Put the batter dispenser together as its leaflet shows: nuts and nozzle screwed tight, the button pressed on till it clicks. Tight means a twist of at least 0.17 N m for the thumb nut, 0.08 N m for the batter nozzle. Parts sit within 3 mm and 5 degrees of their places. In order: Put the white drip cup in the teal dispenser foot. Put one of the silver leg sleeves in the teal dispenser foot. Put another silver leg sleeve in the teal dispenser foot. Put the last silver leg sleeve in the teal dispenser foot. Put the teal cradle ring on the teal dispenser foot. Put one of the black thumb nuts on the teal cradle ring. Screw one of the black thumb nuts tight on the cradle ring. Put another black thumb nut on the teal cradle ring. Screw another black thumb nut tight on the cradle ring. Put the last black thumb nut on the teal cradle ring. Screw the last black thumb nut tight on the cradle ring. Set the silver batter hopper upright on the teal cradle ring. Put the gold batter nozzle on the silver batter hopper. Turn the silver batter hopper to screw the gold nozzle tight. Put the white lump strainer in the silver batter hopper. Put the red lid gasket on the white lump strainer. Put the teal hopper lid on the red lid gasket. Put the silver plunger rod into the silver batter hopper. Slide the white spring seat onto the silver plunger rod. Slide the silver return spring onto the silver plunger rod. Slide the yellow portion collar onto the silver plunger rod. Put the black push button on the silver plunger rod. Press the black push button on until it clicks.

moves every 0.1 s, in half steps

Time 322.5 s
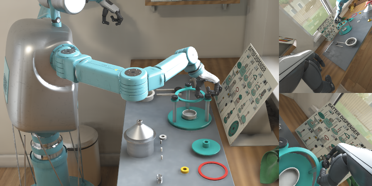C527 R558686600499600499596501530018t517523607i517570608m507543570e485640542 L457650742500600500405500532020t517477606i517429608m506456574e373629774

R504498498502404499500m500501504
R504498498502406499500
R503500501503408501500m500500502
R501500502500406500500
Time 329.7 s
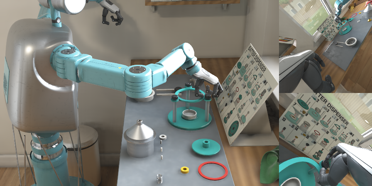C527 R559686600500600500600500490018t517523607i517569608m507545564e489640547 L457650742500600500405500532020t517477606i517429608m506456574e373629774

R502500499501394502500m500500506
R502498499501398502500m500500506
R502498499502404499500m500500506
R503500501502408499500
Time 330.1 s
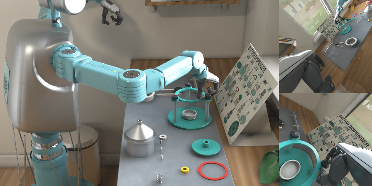C527 R559686600500600499581500559018t517524606i517569608m507544572e484641540 L457650742500600500405500531020t517477606i517429608m506456574e373629774

R503502501503408501500m500499503
R503500501501406502500
R501500502500406500500t500504500i500496500m500500501
R501500502500410500500t500505500i500495500e545496578
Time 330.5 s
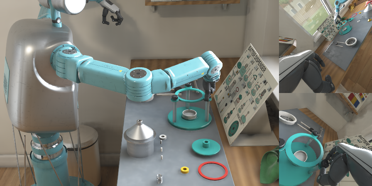C527 R559686601499600500526500596015t517525607i517568608m507544574e489643548 L457650742500600500405500531020t517477606i517429608m506456574e373629774

R501500502500414500500i500495500
R501498502501438497500i501494500
R499500503500474500500t500502500i500499499
R500500500497520499500t500499499i500498499
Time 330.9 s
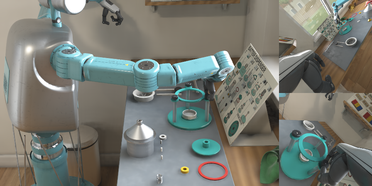C527 R559686601500600501493499600011t517528607i518564608m507544574e496642563 L457650742499600500405499532020t517477606i517429608m506456574e373629774

R501502497497560499500t500502498i500497497m500500498
R498500496500582500500t500504498i501495498m500500497
R498500496500590500500m500500497
R499500498500594500500t501505499i501494498m500500497e460486437
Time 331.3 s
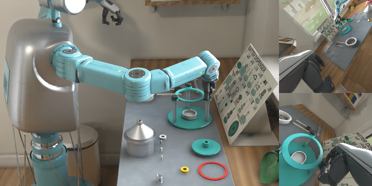C527 R559686600500600499550501587010t517529606i518564608m507544571e488643547 L457650742500600500405500532020t517477606i517429608m506456574e373629774

R499500498502594499500m500500497
R497500499502592499500m500500497
R498502501502592499500m500500497
R498502501500596500500
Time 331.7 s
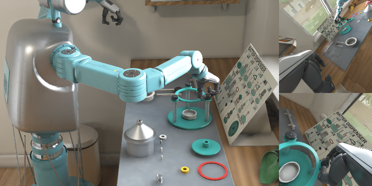C527 R559686600499600500593501537010t517529606i518564608m507544567e484640540 L457650742500600500405500532020t517477606i517429608m506456574e373629774

R498502501499600498500t501504498m500500497
R498502501499606498500
R499500503499608498500m500500497
R499500503499610498500
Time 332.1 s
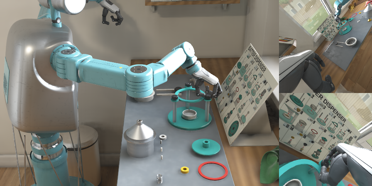C527 R558686600500600501592501462010t517529606i518564608m507544564e490640549 L457650742499600500405499531020t517477606i517429608m506456574e373629774

R499500503499610498500e545496589
R499500503498610501500m500501499
R499500503498598501500
R499500503497558499500
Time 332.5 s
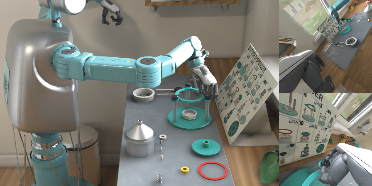C527 R558686600500600501544501410010t517529606i518564608m507545563e498640567 L457650743499600500405499531020t517477606i517429608m506456574e373629774

hold
hold
hold
R501500502500498500500t501502499i501495498
R501500502500488500500t500501500i500499500
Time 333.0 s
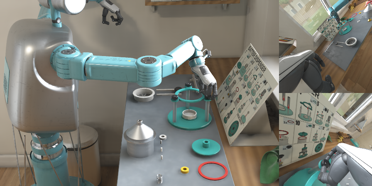C527 R558686600500600500542500409010t517529606i518564608m507545563e498641569 L457650742500600500405500532020t517477606i517429608m506456574e373629774

R503500501500452500500t500499500i500501500
R504502498500414500500t500498500i500501500e472492420
R503502496501396502500t500497501i500502500
R501500497501392502500t499497501i500502500
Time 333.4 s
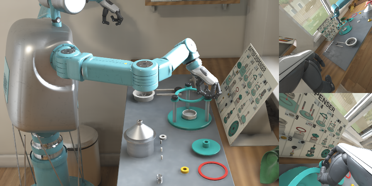C527 R558686600500600500582500442013t518527607i517566608m507545563e494640556 L457650742500600500405500532020t517477606i517429608m506456574e373629774

R502500499500390500500t499495501i500504500
R503500501502390499500t499498499m500499503
R502498499502396499500t500499499i500502499m500499506
R502498499503400501500e475496466
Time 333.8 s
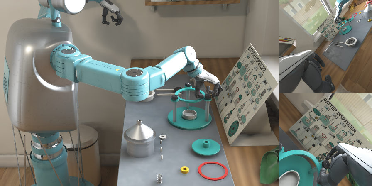C527 R558686600500600499598500518018t517524607i517569608m507544566e485641542 L457650742500600500405500532020t517477606i517429608m506456574e373629774

R502498499503404501500m500500506
R504498500502406499500m499500506
R504498500502408499500
R503500501500408500500
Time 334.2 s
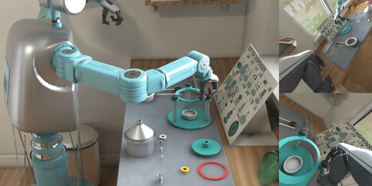C527 R559686600500600499565501576018t517524606i517570608m506544573e485642542 L457650742500600500405500531020t517477606i517429608m506456574e373629774

R501500502500406500500t501503500i500497500m500500501
R499500503500410500500t501505500i500495500
R499500503500414500500
R499498503500434500500t500503500i500495500
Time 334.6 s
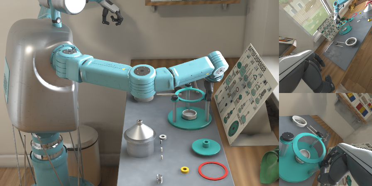C527 R559686601500600500505500600012t518528607i517566608m506544574e494643557 L457650742500600500405499531020t517477606i517429608m506456574e373629774

R499498503500470500500t499497500i500495500
R502500499497516499500i501495500
R503500496497558499500t499500499i500499499e467502425
R502500495498582501500t500503499i500498499m500500499
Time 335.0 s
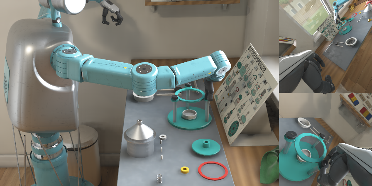C527 R559686601500600500510500599013t517525607i518562608m506544574e493643555 L457650743500600500405500532020t517477606i517429608m506456574e373629774

R500500496500592500500t501506498i501496497m500500497
R501500497502596499500t501506498e458486434
R499500498502594499500m500500497
R497500499502592499500i501494498m500500497
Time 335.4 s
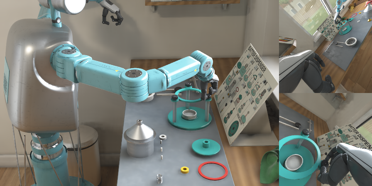C527 R559686600499600499570501571010t517528606i518563608m506544571e485641542 L457650742499600500405500532020t517477606i517429608m506456574e373629774

R497500499502592499500m500500497
R498500501499596498500m500500497
R498502501499600498500
R498502501500604500500t500504498m500500497
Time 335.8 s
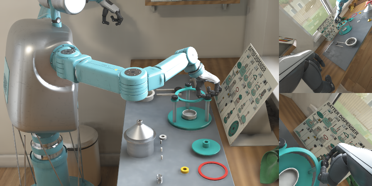C527 R559686600500600500600500510010t517529606i518564608m506544567e486640543 L457650742500600500405500531020t517477606i517429608m506456574e373629774

R498502501500608500500
R499502503498610501500m500500497
R499502503498610501500e546498591
R499502503498610501500
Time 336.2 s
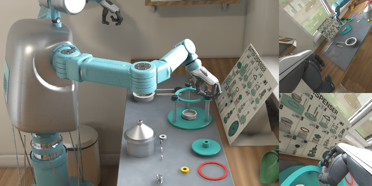C527 R558686600500600501577501436010t517529606i518564608m506544564e494640557 L457650742500600500405499531020t517477606i517429608m506456574e373629774

R499502503498596501500t501502499i501495498m500501499
R498502501498552501500t500501500i500499500m500500501
R500502500498502501500t501499500i500501500
R502502499498448501500t501498500i500501500
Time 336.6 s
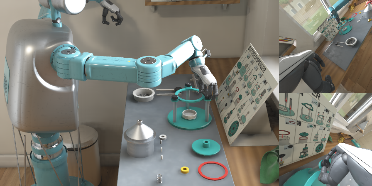C527 R558686600500600500546500411011t516529607i518565608m506544564e498641568 L457650743500600500405500531020t517477606i517429608m506456574e373629774

R502502499498410501500t501497501i500502500e473492422
R502502499500396500500t500497501i500503500
R500500500501394502500t499495501i499504500
R500500500501392502500t499497499
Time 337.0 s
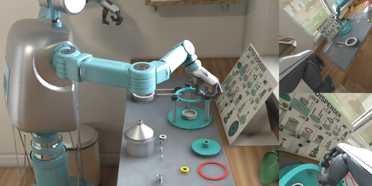C527 R558686600500600500592500462016t516525608i518568608m506544565e491640551 L457650742500600500405500532020t517477606i517429608m506456574e373629774

R502500499502392499500t500499499m500500504
R502500499502394499500i500501499m500500506e464498449
R503498501502398499500i500500499m500500506
R504498500503402501500t501501500m500500505
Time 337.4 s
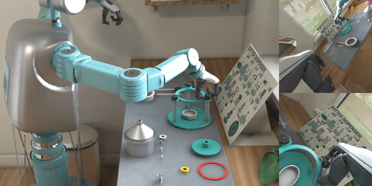C527 R559686600500600499593501537018t516524607i517570608m506544570e484640541 L457650742500600500405500532020t517477606i517429608m506456574e373629774

R504500500503406501500t501502500i500498500m500500504
R503500501502408499500t501505500i500495500
R501498502502406499500
R501498502502428499500i500495500
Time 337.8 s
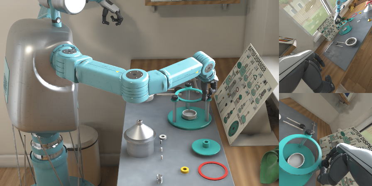C527 R559686600500600500549500587012t517527607i517566608m506543574e487643545 L457650742500600500405500531020t517477606i517429608m506456574e373629774

Rt500499500i501495500
R500500500497514499500t500497499i501495500
R502500499498558501500t499500499i500499499e477486465
R501500497500584500500t500504498i500498498m500500498
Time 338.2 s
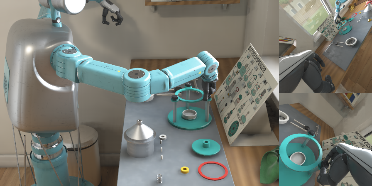C527 R559686601500600500552501585013t517525606i518562608m506543574e487642545 L457650743499600500405500531020t517477606i517429608m506456574e373629774

R500500496500590500500t500507498i500497498m500500497
R499500498500590500500t501505498i501496498m500500497
R498500501500596500500t502505499i501494498m500500497
R498500501499602498500m500500497e516504521
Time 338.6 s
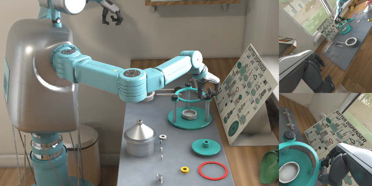C527 R559686600499600500594501534010t516529606i518563607m506544571e484640541 L457650742500600500405500531020t517477606i517429608m506456574e373629774

R498500501499606498500m500500497
R499500503502608499500m500500497
R497500504500608500500e542498571
R498500505498608501500t504505497m500500497
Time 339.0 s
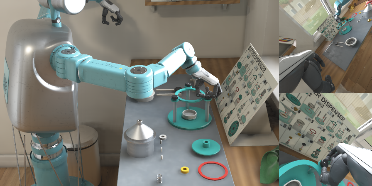C527 R558686599500600501591501459009t514529607i518562608m506544567e491641551 L457649742500600500405500532020t517477606i517429608m506456574e373629774

R499500507498608501500e544494597
R501500506498606501500m500500497
R503500505497574499500
R503500505498532501500t508505497m500501498
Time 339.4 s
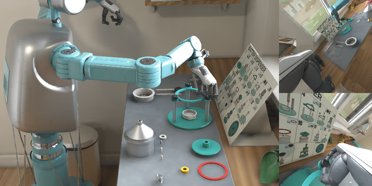C527 R558686600501600500545500410009t513529607i518563608m506544564e498641568 L457650743500600500405500531020t517477606i517429608m506456574e373629774

hold
hold
R504500503500498500500t503504498i500495498
R505500504500488500500t501502499i500498499
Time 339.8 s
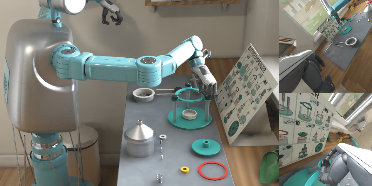C527 R558686600501600500542500409010t517529607i518563608m506545563e498641569 L457650742500600500405500531020t517477606i517429608m506456574e373629774

R506500503501452502500t499500500i501500500
R505500502499414503500t499499500i500501500
R503500501499396503500t499497500i500501499e465492412
R500502500501390502500i499502500
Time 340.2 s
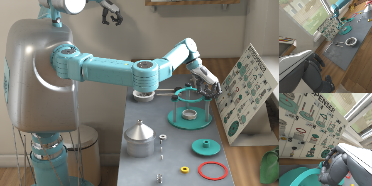C527 R559686601501600500581499442012t516527607i518565608m506545563e494640557 L457650743500600500405500531020t517477606i517429608m506456574e373629774

R497502499501390502500t499495501i499505500m500500501
R499502498501398502500t501501499i500497500m500499512
R500500500500436500500t502501499i501495500
R500500500502478499500
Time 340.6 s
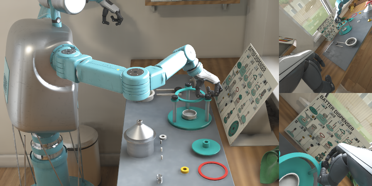C527 R559686601500600499600500504013t516526607i518564608m506543572e487641544 L457650742500600500405500532020t517477606i517429608m506456574e373629774

R498500501501500502500i501495500
R499500498501510502500t501507498i501494497m500500499
R499500498500526500500t501513495i502489493m500500497
R497500499500544500500t502518492i503485490e517494523
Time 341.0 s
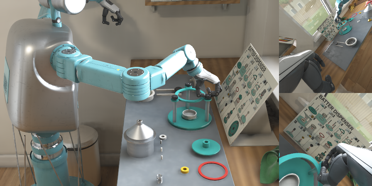C527 R559686601500600500600500496010t517528606i518563608m506543573e487641545 L457650742499600500405499531020t517477606i517429608m506456574e373629774

R497500499500552500500m500500497
R499500498500554500500t503517492i502483490m500500497
R500500500500556500500m500500497
R500500500500552500500t504513494i499485492
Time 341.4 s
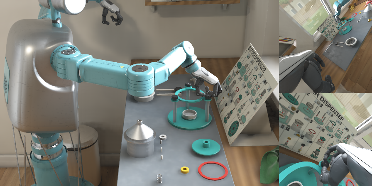C527 R558686600500600500591500459009t514529607i525562608m506544569e491640552 L457649742500600500405500531020t517477606i517429608m506456574e373629774

Rt502504498i496494497m500500501
R501500502498502501500t501499500i496502500m500500502
R500502500498466501500t501497500i497502500
R501502497501436502500t501496500i499503500e472494451
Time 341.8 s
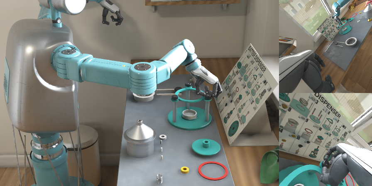C527 R558686601500600500590499456010t514529607i522564608m506544570e492641553 L457650743500600500405500531020t517477606i517429608m506456574e373629774

R501500497501422502500t500496500i500503500
R500500500500420500500t500494501i500507500m500500501
R500502500500418500500t501495500i497505500m500500502
R500498500502424499500t503504499i496496499m500500504
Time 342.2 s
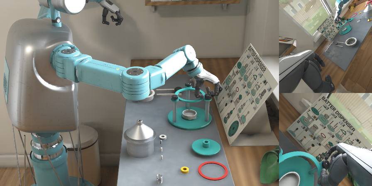C527 R559686601499600499599501512019t514522607i521570609m506543571e486640543 L457650742499600500405500532020t517477606i517429608m506456574e373629774

R502498499502454499500t503506499i497494499m500500503
R502500499502486499500
R501500502500504500500t501503500i500495500
R500500500500510500500t500497500i500495500
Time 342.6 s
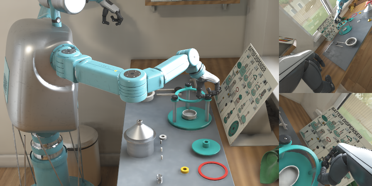C527 R559686601500600500595500530012t517527606i518564608m506543574e484641541 L457650742500600500405500531020t517477606i517429608m506456574e373629774

R500500500500526500500t500500499i500498499
R500502500500544500500t501508496i502492495m500500497
R497500499500552500500t502515494i503487492e515494519
R499500498500554500500t502515494i503486491m500500497
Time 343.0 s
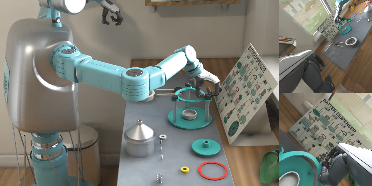C527 R559686601500600500600500504010t516528606i519563608m506543572e486640544 L457650743499600500405499531020t517477606i517429608m506456574e373629774

R499500498500554500500t503516494i503483491m500500497
R499500498500552500500t503512495i501486493
Rt502504498i501495498m500500501
R499502498500502500500t502499499i502500499
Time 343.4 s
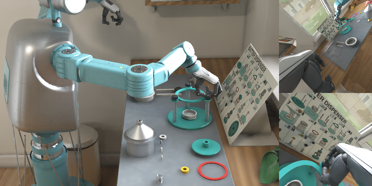C527 R559686601500600500596500472010t513529607i518563608m506543570e490640549 L457650743499600500405499531020t517477606i517429608m506456574e373629774

R498502496500460500500t502498499i501501499
R499502498500430500500t504503499i500497499m500500503
R500500500500448500500t503510497i500490496m500500501
R500500500500482500500t503517494i502485493m500500497
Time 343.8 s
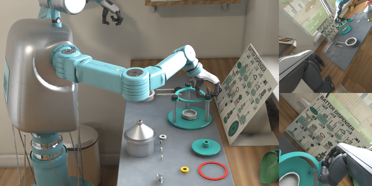C527 R559686600500600500600500504010t517529606i518564608m506543573e486641544 L457650742500600500405500532020t517477606i517429608m506456574e373629774

R501500502500502500500t502518492i503483491m500500497
R501500502500510500500t501516493i502484492m500500497
R500500504502526499500t500517492i500484491m500500497e509492513
R499502503500542500500t501518491m500500497
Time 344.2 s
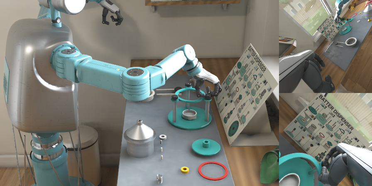C527 R559686601500600500600500496010t514529607i517564608m506543569e487640545 L457650742500600500405500531020t517477606i517429608m506456574e373629774

R499500498500552500500i504483490m500500497
R499500498500554500500m500500497
R498500496500554500500
R498500496500552500500m500501497
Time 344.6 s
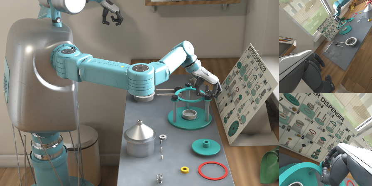C527 R559686601500600500591500460009t512530607i518564608m506544565e491640552 L457650743499600500405499531020t517477606i517429608m506456574e373629774

R498500496500534500500
R498500496498514501500
hold
hold
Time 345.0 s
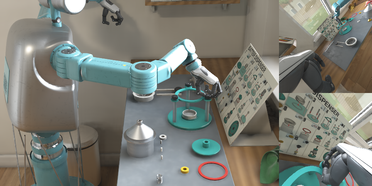C527 R559686601501600500585499447009t511530607i519564608m506544563e493640555 L457650743499600500405499531020t517477606i517429608m506456574e373629774

Rt507513494i502487493
Rt502505498i500495498
Rt500499500i499500500
Rt499498500i499501500
Rt499497500i500502500
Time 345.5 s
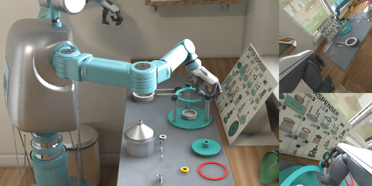C527 R558686600500600499584499446011t511528607i519565608m506544563e493640555 L457650742500600500405500532020t517477606i517429608m506456574e373629774

Rt499497501i500503500
Rt500494500i499507500m500500502
Rt503496500m500499506
Rt505497499i499504499m500498507
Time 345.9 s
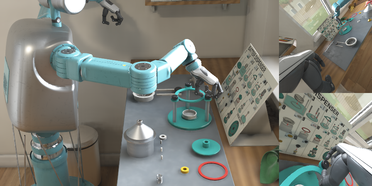C527 R558686600500600499584500446020t512523607i518571608m506544567e493640555 L457650742500600500405500532020t517477606i517429608m506456574e373629774

Ri499501499m500499507
R500498500t503500500m500500505
R500484500t502500500m500501504
R500468500
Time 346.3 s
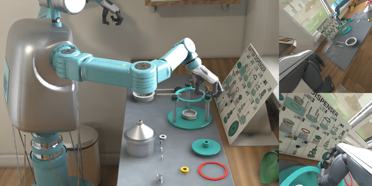C527 R558684600500600500584500446020t516522607i517571607m506543573e493640555 L457650742499600500405500531020t517477606i517429608m506456574e373629774

R499454503e501476502
R497452504
R499468503
hold
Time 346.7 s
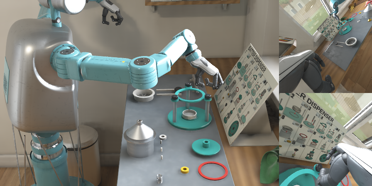C527 R558676601500600500584500446020t516522607i517571607m506544574e493636556 L457650742500600500405500531020t517477606i517429608m506456574e373629774

hold
R500500500
B500500499
B500500491
B500500477
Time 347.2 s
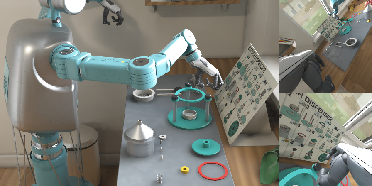C527 R557676598500600499583500445020t516522607i517571607m506544574e493636555 L459650741500600500406500533020t517477606i517429608m506456574e374629774

B500500461
B499499448
B499499439
B499500434
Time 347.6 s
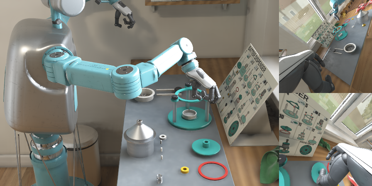C527 R549676568500600500573500431020t516522607i517571607m506544574e479636538 L475650726499600500413499549020t517477606i517429608m506456574e395629773

B499500432
B499500435
B500500443
B500500454
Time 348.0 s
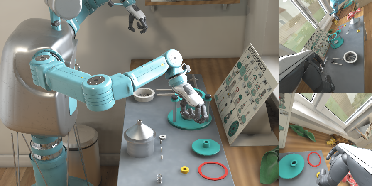C527 R533676537500600500559500419020t516522607i517571607m506544574e458636520 L491650706499600500423499564020t517477606i517429608m506456574e422629767

B500500467
B499500483
hold
hold
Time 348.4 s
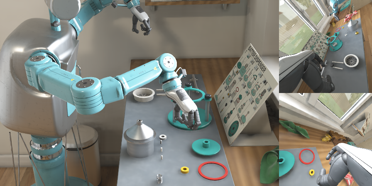C527 R528676530500600500555500416020t516522607i517571607m506544574e450636515 L494650701500600500426499568020t517477606i517429608m506456574e430629764

hold
hold
hold
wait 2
Rt501495506i499509504m499501506
